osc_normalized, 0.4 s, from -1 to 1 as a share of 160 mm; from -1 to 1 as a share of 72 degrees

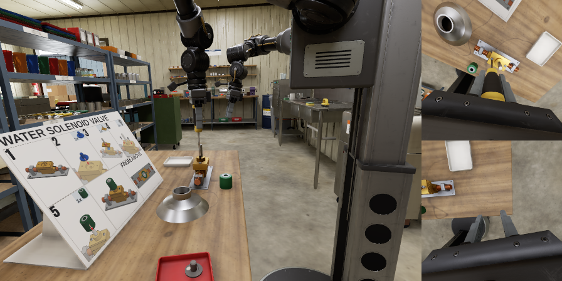R 403 -296 203, 23 9 -97, 37 -93 0, 38. L 427 41 212, -1 -1 -100, 48 -88 0, 29. Camera 138 759 336, 31 -92 -23, -95 -32 -3

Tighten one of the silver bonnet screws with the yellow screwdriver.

[0.000, 0.000, 0.000, 0.000, 0.000, 0.000, 0.32, 0.001, 0.000, -0.010, 0.001, 0.002, 0.690, 1.00]
